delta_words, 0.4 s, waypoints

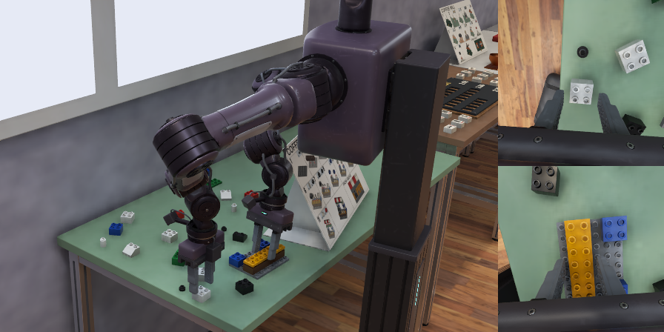R 70 873 1472, -12 98 -13, -76 0 65, 41. L -78 875 1323, 0 100 0, 59 0 81, 45. Base. Camera 917, 1 40 92, 100 -4 0

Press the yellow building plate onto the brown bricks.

R right 2 up 8 away 1 tipaway 3 tipright 3 L right 0 B500500500
